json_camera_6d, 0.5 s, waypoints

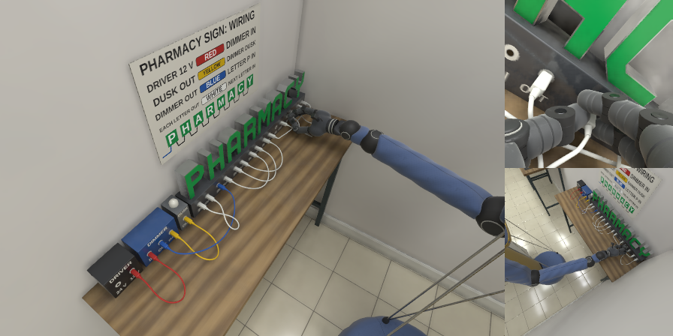R 179 -221 1234, -73 -29 62, 43 -90 8, 0, tips 0 -10 174, 15 -2 175, -15 13 178. Base. Camera 1608, 1 -69 -72
{"arm": {"position": [0.179, -0.221, 1.234], "rotation": [-0.534, -0.328, -0.780, 0.433, -0.898, 0.081], "gripper": 0.000, "thumb": [0.000, -0.010, 0.174], "index": [0.015, -0.002, 0.175], "middle": [-0.015, 0.013, 0.178]}, "base": [0.000, 0.000, 0.000]}

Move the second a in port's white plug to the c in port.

{"arm": {"position": [0.174, -0.224, 1.236], "rotation": [-0.532, -0.327, -0.781, 0.434, -0.897, 0.080], "gripper": 0.000, "thumb": [0.000, 0.008, 0.165], "index": [0.015, -0.011, 0.170], "middle": [-0.015, -0.006, 0.170]}, "base": [0.000, 0.000, 0.000]}
